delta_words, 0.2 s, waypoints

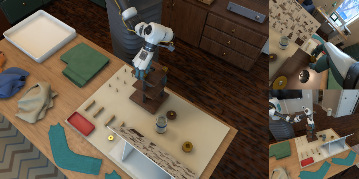R 18 911 710, 0 100 0, -60 1 -80, 29, tips 15 25 124, 24 68 125, 6 69 125, -10 41 57, -22 41 52. Base. Camera 1199, -3 83 56, 100 3 0

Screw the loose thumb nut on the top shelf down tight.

R left 1 ccw 27 open 1t500499500i500501500m500501500r500500502l501498503 B500500500
